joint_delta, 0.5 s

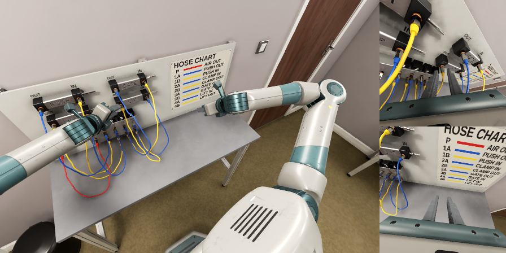R joints 127 59 -111 135 -114 74 -99, 596 -286 283, 71 -1 -71, -1 -100 0, 27. L joints 113 42 -111 108 -123 29 -65, 754 83 301, 70 -55 -46, -1 -65 76, 27. Torso joints 681. Base. Camera 111 124 868, 53 -38 -75, -52 -85 6

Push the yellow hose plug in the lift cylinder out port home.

R500499500499501501500500 L465471513463474492512500 B500500500
